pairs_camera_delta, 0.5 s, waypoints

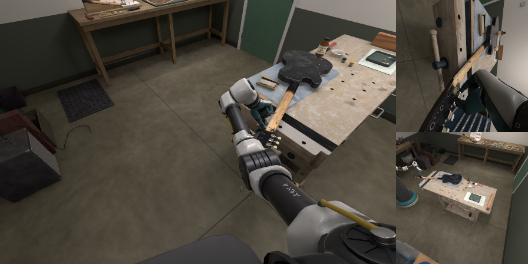R 291 -32 798, 45 85 26, 48 -48 73, 6, tips 17 32 124, 15 62 125, 7 44 63, -10 43 56, -22 42 50. Base. Head -18 48. Camera 661, 0 -67 -74

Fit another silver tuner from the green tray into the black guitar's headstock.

position x=+7 y=+9 z=+2 rotation rx=-1.1 ry=+1.1 rz=-1.0 grip=-6 thumb thumb_x=+0 thumb_y=+15 thumb_z=-5 index index_x=+3 index_y=-14 index_z=-5 middle middle_x=+0 middle_y=+0 middle_z=+1 ring ring_x=+0 ring_y=+0 ring_z=+0 little little_x=+0 little_y=+0 little_z=+0 | base forward=+0 left=+0 turn_left=+0.0
